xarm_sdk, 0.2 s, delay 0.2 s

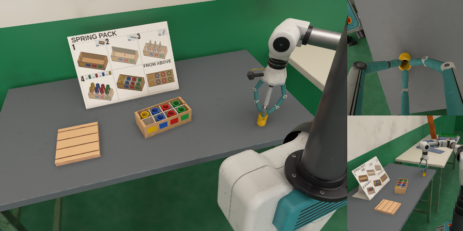R 432 -327 60, 0 0 -100, 66 -75 0, 19, tips 0 -16 198, 14 8 198, -13 7 198. Base. Camera -117 255 713, 69 -27 -67, -39 -92 -3
arm.set_servo_cartesian([431.7, -327.4, 59.9, 179.9, -0.1, 41.5])
arm.set_gripper_position(90)
arm.move_thumb(0.0, -15.9, 198.0)
arm.move_index(14.3, 7.6, 197.9)
arm.move_middle(-13.1, 7.5, 198.3)
base.move(0.0, 0.0, 0.0)

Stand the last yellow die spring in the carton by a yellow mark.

arm.set_servo_cartesian([432.3, -325.3, 90.5, 180.0, -0.1, 41.5])
arm.set_gripper_position(17)
arm.move_thumb(0.0, -7.2, 195.8)
arm.move_index(1.3, 0.7, 193.4)
arm.move_middle(-0.5, 0.0, 194.2)
base.move(-0.1, -0.1, 0.0)
